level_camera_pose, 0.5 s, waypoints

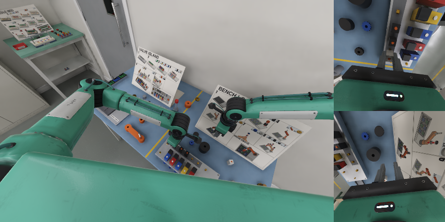R 267 585 286, 0 100 0, 62 0 79, 25. L 51 634 246, -1 100 0, -61 -1 -79, 19. Base. Camera 715, 0 81 59, 100 0 0
R567646321500600500562500579025 L513658311499600500439499421019 B500500500

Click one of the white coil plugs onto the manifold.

R567646322 L512661311500600500439500421010
